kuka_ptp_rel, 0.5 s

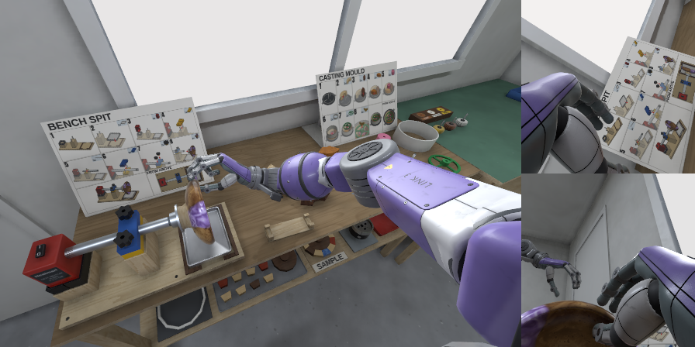R joints 75 27 -112 53 47 78 64, 493 -15 204, -9 98 -17, 45 19 87, 21, tips 15 29 124, 24 65 126, 6 66 125, -10 41 62. L joints 48 69 -19 107 77 -57 -22, 517 330 342, 41 8 -91, -70 66 -26, 53, tips 15 -13 124, 21 -81 126, 4 -81 125, -12 -81 122. Torso joints 518. Base. Head -22 45. Camera 104 -30 596, 65 -26 -71, -37 -93 0

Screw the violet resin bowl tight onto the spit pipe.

R: PTP_REL {A1 0.32, A2 4.85, A3 3.50, A4 9.21, A5 -26.19, A6 9.89, A7 -56.06}
R: GRIP(21.4)
R: SET_ring({ring_x 0.0, ring_y -0.5, ring_z 1.0})
L: PTP_REL {A1 0.09, A2 0.06, A3 0.08, A4 0.06, A5 0.06, A6 -0.05, A7 0.03}
L: GRIP(53.4)
